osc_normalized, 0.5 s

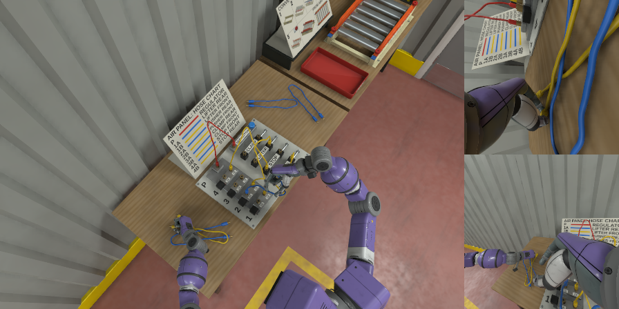R 499 -202 1192, -23 64 -73, 94 34 0, 13, tips 15 27 124, 15 67 125, 7 43 74, -10 40 66. L 727 156 834, 50 52 -69, -71 70 1, 0, tips 15 -37 124, 16 -60 126, 7 -44 71, -10 -40 63. Base. Camera 265 149 2370, 34 -26 -90, -63 -77 -2

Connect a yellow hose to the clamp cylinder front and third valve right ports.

[0.000, 0.000, 0.000, 0.000, 0.000, 0.000, 0.72, 0.000, 0.000, 0.000, 0.000, 0.000, 0.000, 0.000, 0.000, 0.000, 0.000, 0.000, 0.000, -0.004, -0.002, 0.099, -0.004, -0.017, -0.001, 1.00, -0.012, 0.063, 0.040, -0.014, -0.057, 0.046, 0.000, -0.001, -0.024, 0.000, -0.006, -0.026, 0.000, 0.000, 0.000]
